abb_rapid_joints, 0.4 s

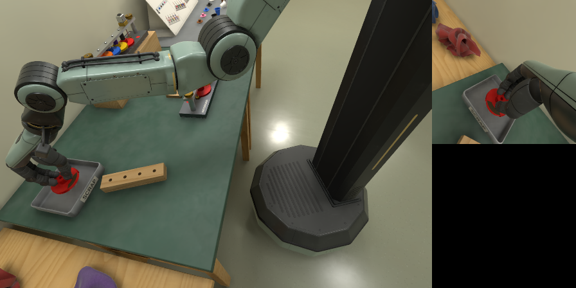R joints -7 35 67 -6 -63 9, 816 92 893, 4 0 -100, 100 -2 4, 15, tips 21 38 148, 31 72 150, 8 72 150, -13 52 68. Torso joints 678. Base. Camera 409 445 1310, 0 -62 -78, -97 18 -15
MoveAbsJ [-7.1,35.2,66.7,-5.8,-62.8,8.9], vmax, fine, tool0;
g_MoveTo 14.9;
Set_thumb [20.8,37.9,148.5];
Set_index [31.2,71.8,150.4];
Set_middle [8.4,72.1,149.6];
Set_ring [-13.4,52.1,67.6];
Set_torso [678.5];
Set_base [0.0,0.0,0.0];

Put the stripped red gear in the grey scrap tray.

MoveAbsJ [-6.9,36.2,60.3,-6.0,-57.0,9.3], vmax, fine, tool0;
g_MoveTo 0.2;
Set_thumb [20.8,49.9,145.5];
Set_index [29.8,64.8,148.3];
Set_middle [7.4,67.1,147.6];
Set_ring [-13.4,51.5,67.5];
Set_base [0.1,0.0,0.0];
